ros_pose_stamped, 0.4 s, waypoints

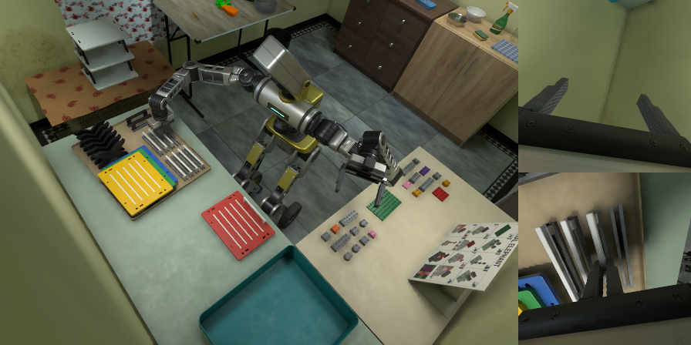R 434 -404 43, 0 0 -100, -100 8 0, 7. L 393 489 482, 93 34 -17, -34 94 0, 110. Base. Camera 1027 524 1268, -50 -30 -81, -65 75 12
right_pose: {position: {x: 0.4336, y: -0.4045, z: 0.0426}, orientation: {x: 0.680, y: -0.733, z: 0.001, w: 0.001}}
right_gripper: {position: 0.0069}
left_pose: {position: {x: 0.3925, y: 0.4894, z: 0.4818}, orientation: {x: -0.134, y: 0.754, z: 0.111, w: 0.633}}
left_gripper: {position: 0.1100}
base: {forward: 0.0000, left: 0.0000, turn_left: 0.000}

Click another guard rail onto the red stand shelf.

right_pose: {position: {x: 0.4336, y: -0.4040, z: 0.1168}, orientation: {x: 0.680, y: -0.734, z: 0.002, w: 0.001}}
right_gripper: {position: 0.0000}
left_pose: {position: {x: 0.3923, y: 0.4897, z: 0.4818}, orientation: {x: -0.134, y: 0.754, z: 0.111, w: 0.633}}
